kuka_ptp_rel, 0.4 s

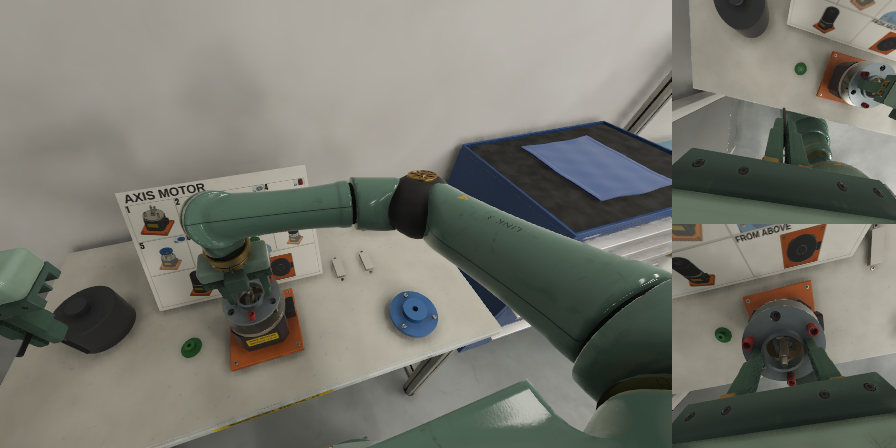R joints 77 2 -88 82 108 -109 117, 420 57 162, 0 -1 -100, -2 -100 1, 58. L joints 123 65 -112 131 133 -103 95, 345 268 311, 1 0 -100, 0 -100 0, 4. Torso joints 410. Base. Camera 120 -24 628, 66 -21 -72, -31 -95 0

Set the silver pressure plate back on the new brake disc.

R: PTP_REL {A1 -1.03, A2 -0.13, A3 -0.25, A4 -0.69, A5 -1.39, A6 0.81, A7 -0.85}
R: GRIP(47.6)
L: GRIP(0.0)
